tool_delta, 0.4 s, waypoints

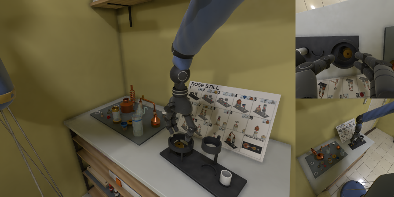R 122 410 573, 3 100 -2, -57 3 82, 58, tips 0 -41 177, 15 39 178, -15 39 178. Base. Camera 535, -2 38 92, 100 5 0

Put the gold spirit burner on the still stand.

R500519475526499495518t500493500i500507500m500508500 B500500500
